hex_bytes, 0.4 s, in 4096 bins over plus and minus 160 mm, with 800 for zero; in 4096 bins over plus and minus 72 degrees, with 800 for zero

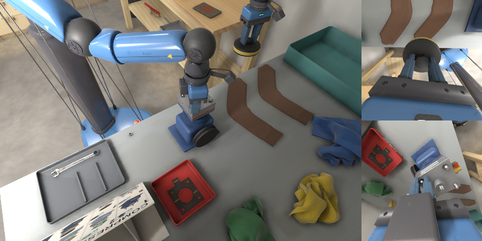R 42 513 407, 0 100 0, -11 0 99, 13. L 264 481 717, 0 100 0, -93 0 -37, 36. Base. Camera 1589, 0 82 57, 100 0 0

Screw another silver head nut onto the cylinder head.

8008008008008007F9B4F800800800800800800FFF800800800
